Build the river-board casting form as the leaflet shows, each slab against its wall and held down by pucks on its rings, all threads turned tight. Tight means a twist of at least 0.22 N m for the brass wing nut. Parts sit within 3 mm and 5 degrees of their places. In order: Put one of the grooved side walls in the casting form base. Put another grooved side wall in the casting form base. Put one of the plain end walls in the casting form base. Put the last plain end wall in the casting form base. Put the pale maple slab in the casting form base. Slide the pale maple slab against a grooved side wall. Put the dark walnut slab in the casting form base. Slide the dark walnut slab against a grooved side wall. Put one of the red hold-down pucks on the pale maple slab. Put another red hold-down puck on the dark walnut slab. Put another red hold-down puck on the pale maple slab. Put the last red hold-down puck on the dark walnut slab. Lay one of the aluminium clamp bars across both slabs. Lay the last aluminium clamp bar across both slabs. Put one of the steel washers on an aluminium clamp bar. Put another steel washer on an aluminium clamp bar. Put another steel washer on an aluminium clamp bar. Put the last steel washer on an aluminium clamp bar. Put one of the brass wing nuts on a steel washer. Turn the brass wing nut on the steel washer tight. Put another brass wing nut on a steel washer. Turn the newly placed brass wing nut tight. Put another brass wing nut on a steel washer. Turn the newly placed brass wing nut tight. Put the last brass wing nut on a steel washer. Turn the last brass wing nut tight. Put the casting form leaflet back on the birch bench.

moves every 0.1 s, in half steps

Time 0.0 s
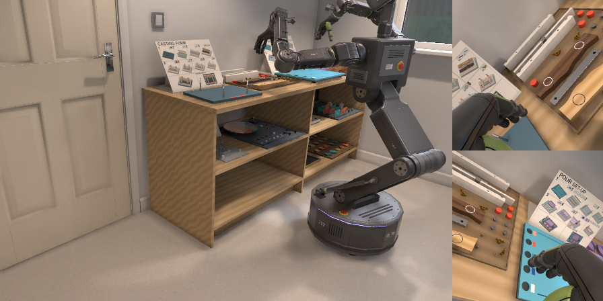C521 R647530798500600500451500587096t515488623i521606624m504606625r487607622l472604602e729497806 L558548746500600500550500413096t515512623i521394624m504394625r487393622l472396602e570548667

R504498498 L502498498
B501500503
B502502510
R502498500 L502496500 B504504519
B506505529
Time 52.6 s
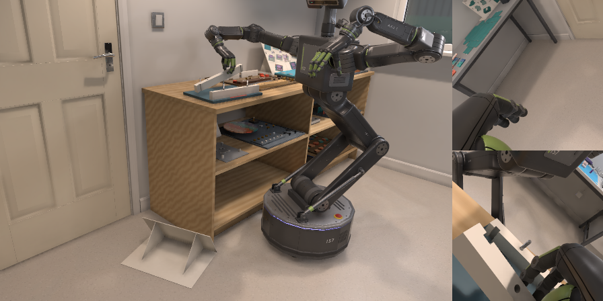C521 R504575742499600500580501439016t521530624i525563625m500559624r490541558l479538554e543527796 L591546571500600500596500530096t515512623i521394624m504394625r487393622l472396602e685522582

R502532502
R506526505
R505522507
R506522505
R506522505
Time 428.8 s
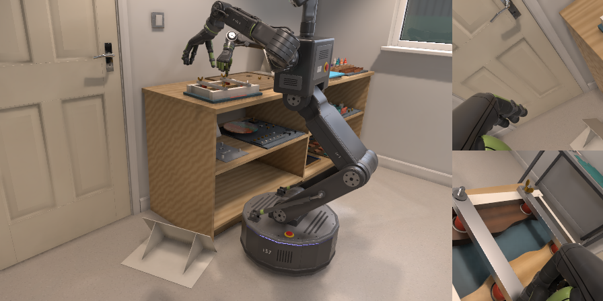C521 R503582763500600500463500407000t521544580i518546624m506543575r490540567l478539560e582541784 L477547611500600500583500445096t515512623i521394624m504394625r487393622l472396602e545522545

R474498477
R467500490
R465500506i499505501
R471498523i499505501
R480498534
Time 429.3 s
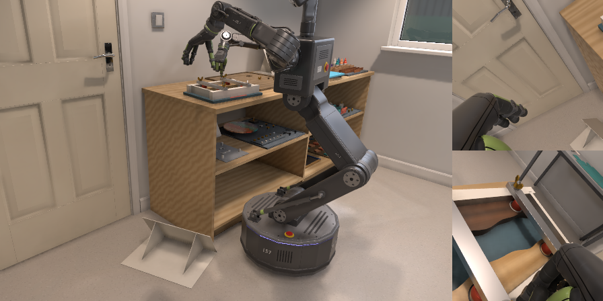C521 R495582761500600500463500407000t521544580i517548624m506543575r490540567l478539560e574541779 L477547610500600500584500445096t515512623i521394624m504394625r487393622l472396602e545522545

R496500540i499504501
R512500540
R527500531
R536498518
R538498500
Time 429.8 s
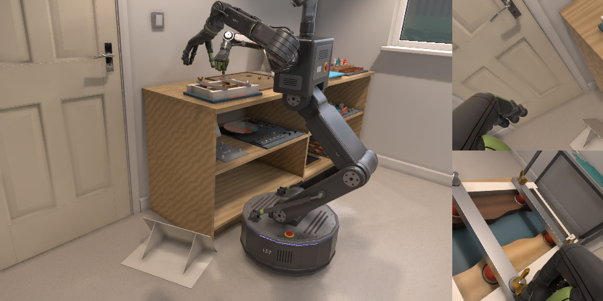C521 R499582769499600500463500407000t521544580i517550625m506543575r490540567l478539560e577541781 L476547611500600500584500445096t515512623i521394624m504394625r487393622l472396602e545522545

R534498486i499500500e534496520
R525500473i500501500
R512500465i500501500
R498500466
R483498468
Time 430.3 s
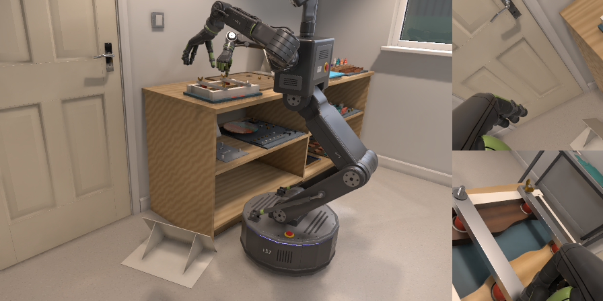C521 R502583762500600500463500407000t521544580i518545623m506543575r490540567l478539560e582541784 L477547611500600500583500445096t515512623i521394624m504394625r487393622l472396602e545522545

R472498479i499503501
R464498494i499506502
R465498508i499507502
R471498525i499505501
R482500536i499504501
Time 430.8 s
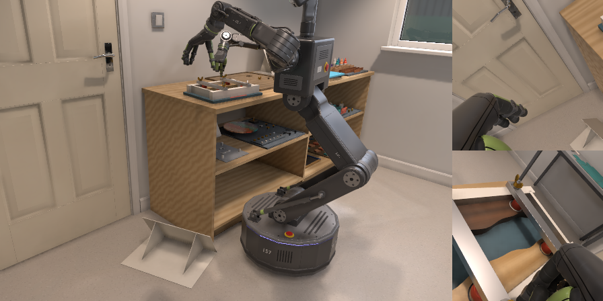C521 R494583763500600500463500407000t521544580i517548625m506543575r490540567l478539560e574541779 L477547610500600500584500445096t515512623i521394624m504394625r487393622l472396602e545522545

R497500542i499504501
R514498536i499502501
R529498527i499502501
R537498514i500499500
R538500498i500499500e538494524
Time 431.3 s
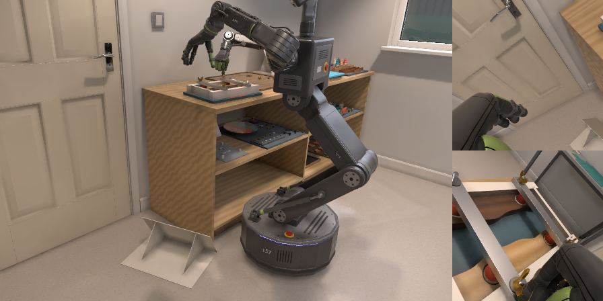C521 R498583769499600500463500407000t521544580i516554626m506543575r490540567l478539560e577542781 L476547610500600500584500445096t515512623i521394624m504394625r487393622l472396602e545522545

R534500484i500497499e534496518
R525500471i500497499
R510500465i500497499
R496500463
R481498470
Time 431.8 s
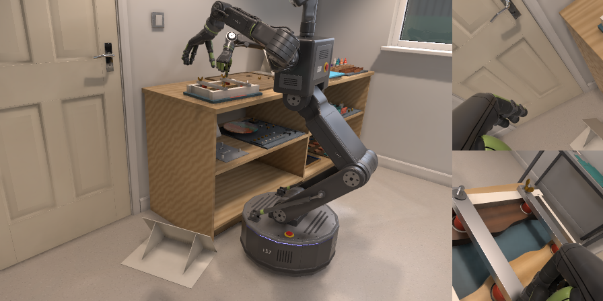C521 R502583762500600500463500407000t521544580i518545624m506543575r490540567l478539560e582542784 L477547611500600500583500445096t515512623i521394624m504394625r487393622l472396602e545522545

R472498481i500502501
R466498494
R465498510i499503501
R471500527i499504501
R484500538
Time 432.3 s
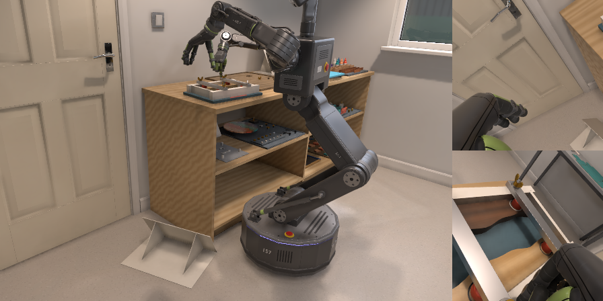C521 R494583763500600499463500407000t521544580i517551625m506543575r490540567l478539560e573542779 L477547610500600500584500445096t515512623i521394624m504394625r487393622l472396602e545522545

R494500536
hold
R504496504i501491497
R503492494i501492498
R503484492i501492498
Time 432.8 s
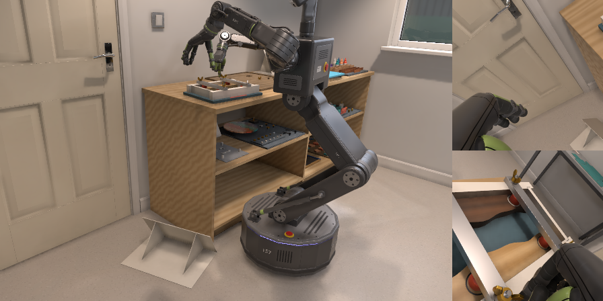C521 R493583765500600500463500407000t521544580i516554626m506543575r490540567l478539560e572542778 L476547610500600500584500445096t515512623i521394624m504394625r487393622l472396602e545522545

R505470494i501492498
R504460500i501494498e500476498
R504458502i501493498e498474498
R504468502e498484498
R502484502i500501500e498488498
